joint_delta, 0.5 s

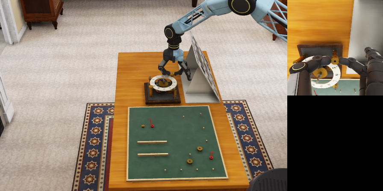R joints 6 57 -21 80 24 48 134, 797 -259 89, 0 0 -100, -98 -18 0, 19, tips 0 -23 157, 30 98 176, 0 19 160, -30 96 176. Torso joints 605. Camera 600 1388 1205, 17 -78 -61, -98 -21 -1

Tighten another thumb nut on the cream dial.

R501500501499498500497505t500497500i500500500m500502501r500500500
